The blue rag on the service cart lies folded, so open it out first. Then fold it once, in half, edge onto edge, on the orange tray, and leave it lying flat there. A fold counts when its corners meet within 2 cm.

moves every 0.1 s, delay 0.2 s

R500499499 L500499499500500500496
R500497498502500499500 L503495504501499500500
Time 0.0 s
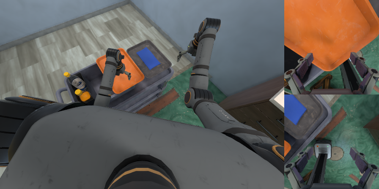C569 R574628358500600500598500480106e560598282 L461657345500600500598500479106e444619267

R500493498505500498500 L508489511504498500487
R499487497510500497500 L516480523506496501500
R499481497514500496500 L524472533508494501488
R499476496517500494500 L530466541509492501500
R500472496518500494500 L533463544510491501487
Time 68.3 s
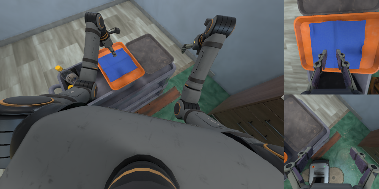C569 R573606355514590542597495478106e550607271 L448628379507598516555510417028e432604295

L500499499
L497502502500500499500
L493506508500501498500
L487511518500501495500
L480517528500501492500
L475521535501501490500
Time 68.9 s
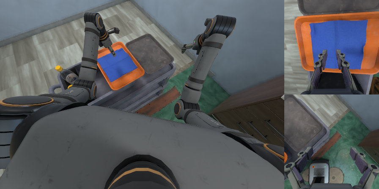C569 R573606355514590542597495478106e550607271 L447629381509598516555509417028e431603296

L472524538501501490500
L474527535501501490500
L478531530502501492500
L485531520502500494500
L492526510502500498500
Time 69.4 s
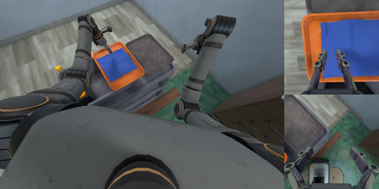C569 R573606355514590542597495478106e550607271 L437640395523596515554500416028e428594304

L497518502
L500511499
L501506498
hold
hold
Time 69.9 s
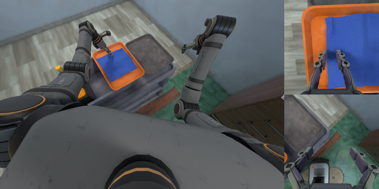C569 R573606355514590542597495478106e550607271 L434650399526595516553500415028e429589309

hold
L501500498500500500497
hold
hold
hold
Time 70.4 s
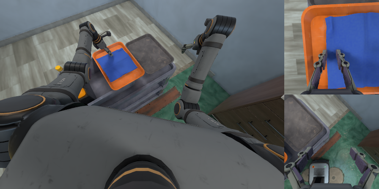C569 R573606355514590542597495478106e550607271 L434650400526595517553500415025e429589309

L501500498500500500490
L501501498500500500490
hold
L501500498
hold
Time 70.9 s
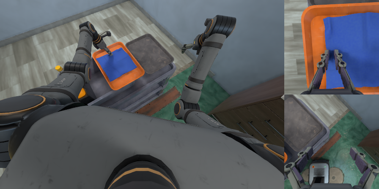C569 R573606355514590542597495478106e550607271 L434650400526595517553501415015e429589309

hold
L501500498500500499494
hold
L501501498500500500494
hold
L501500498499500500495
L501498498
L501497498
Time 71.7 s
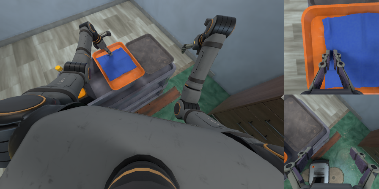C569 R573606355514590542597495478106e550607271 L434650400526595517553501415008e429589309

L501496498
L502492497
L504484494
L507474489501500500490
L510464482
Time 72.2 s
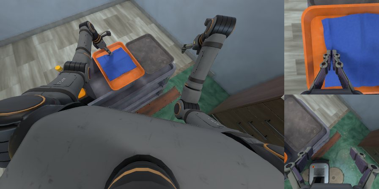C569 R573606355514590542597495478106e550607271 L434649399526595516553499415003e429589309

L514460475500500500500
L519460469
L523465463
L526472459
L527481456
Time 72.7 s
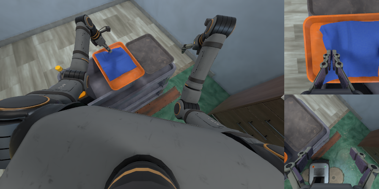C569 R573606355514590542597495478106e550607271 L438636392525595518554501416002e424596302

L529490454
L529500454
L529509454
L526514459
L521514467
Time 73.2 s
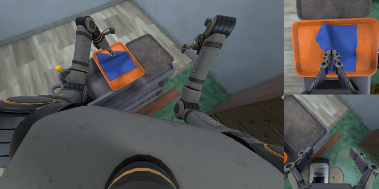C569 R573606355514590542597495478106e550607271 L449629375525595518554501416002e421604290

L515511478
L508506488
hold
hold
hold
